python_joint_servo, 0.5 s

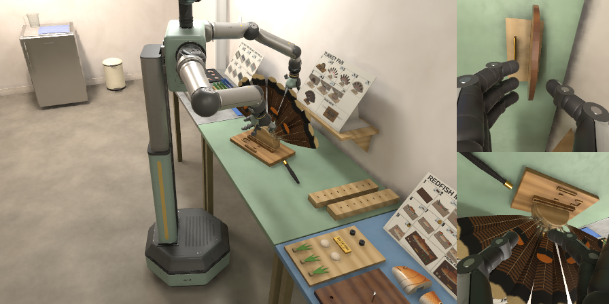R joints 76 85 -93 136 -44 -3 -19, 409 -221 274, 28 51 -81, -89 46 -2, 36, tips 0 -28 145, 23 99 132, 0 26 147, -23 102 129. L joints 89 26 -126 46 -60 21 -46, 680 357 160, 4 1 -100, 95 30 4, 33, tips 0 26 145, 23 -25 146, 0 -25 146, -23 -25 146. Torso joints 938. Base. Camera 124 -1712 1120, 6 84 -54, 100 -7 1
right.servo_j([1.332, 1.491, -1.631, 2.368, -0.761, -0.059, -0.337])
right.gripper.move(0.036)
right.move_thumb(0.000, -0.028, 0.145)
right.move_index(0.023, 0.099, 0.132)
right.move_middle(0.000, 0.026, 0.147)
right.move_ring(-0.023, 0.102, 0.129)
left.servo_j([1.547, 0.452, -2.191, 0.800, -1.039, 0.375, -0.797])
left.gripper.move(0.033)
left.move_thumb(0.000, 0.026, 0.145)
left.move_index(0.023, -0.025, 0.146)
left.move_middle(0.000, -0.025, 0.146)
left.move_ring(-0.023, -0.025, 0.146)
torso.move(0.938)
base.move(0.000, 0.000, 0.000)

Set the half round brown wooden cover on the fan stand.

right.move_thumb(0.000, -0.027, 0.145)
right.move_index(0.023, 0.102, 0.129)
right.move_ring(-0.023, 0.102, 0.130)
left.servo_j([1.493, 0.443, -2.184, 0.775, -0.982, 0.343, -0.788])
left.gripper.move(0.021)
left.move_thumb(0.000, 0.014, 0.142)
left.move_index(0.023, -0.019, 0.146)
left.move_middle(0.000, -0.019, 0.146)
left.move_ring(-0.023, -0.019, 0.146)
